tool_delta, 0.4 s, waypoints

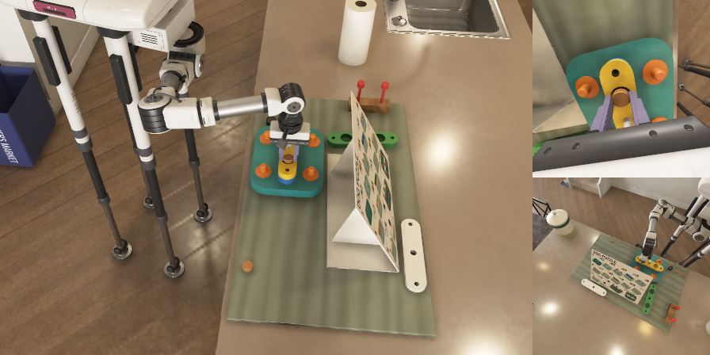R 76 1128 1056, 0 100 0, -100 0 8, 29. Base. Camera 1226, 1 76 65, 100 -1 0

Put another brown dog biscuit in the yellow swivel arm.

R500500500499500500512
